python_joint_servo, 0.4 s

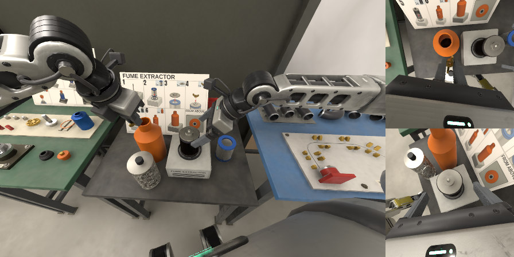R joints 82 68 -88 133 -100 51 7, 384 -131 210, 31 52 -79, 86 -51 0, 108. L joints 90 32 -78 116 -101 91 44, 425 56 271, 31 -14 -94, -60 -79 -9, 17. Torso joints 409. Base. Head -17 47. Camera 116 -24 522, 66 -20 -73, -30 -95 0
right.servo_j([1.440, 1.191, -1.536, 2.319, -1.744, 0.889, 0.125])
right.gripper.move(0.108)
left.servo_j([1.577, 0.558, -1.353, 2.022, -1.771, 1.592, 0.776])
left.gripper.move(0.017)
torso.move(0.409)
base.move(0.000, 0.000, 0.000)
head.move(-0.303, 0.814)

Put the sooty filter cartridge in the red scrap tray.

right.servo_j([1.377, 1.051, -1.613, 2.231, -1.913, 0.820, 0.221])
left.servo_j([1.580, 0.558, -1.351, 2.021, -1.768, 1.594, 0.775])
left.gripper.move(0.000)
torso.move(0.407)
